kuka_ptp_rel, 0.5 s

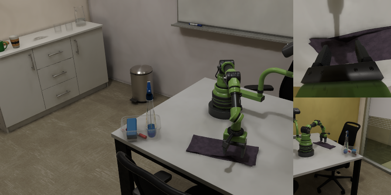R joints -36 74 54 -17 60 3, 347 255 39, 1 0 -100, 29 -96 0, 67. Camera 1471 820 960, -64 -62 -46, -67 74 -6

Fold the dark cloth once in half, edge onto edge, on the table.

PTP_REL {A1 -7.55, A2 1.93, A3 -11.54, A4 -4.49, A5 8.58, A6 7.34}
GRIP(49.2)
